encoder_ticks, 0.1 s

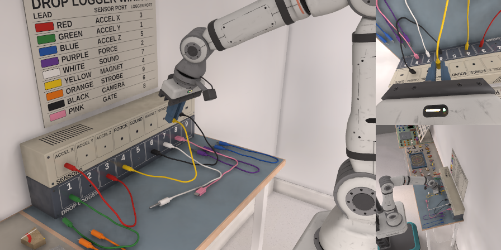R joints -9 1 115 -11 41 24, 543 47 986, 41 -6 -91, 14 99 0, 11. Torso joints 350. Camera -14 752 1340, 54 -75 -39, -81 -58 0
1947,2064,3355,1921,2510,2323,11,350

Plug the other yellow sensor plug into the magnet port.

1968,2093,3337,1966,2488,2219,0,350
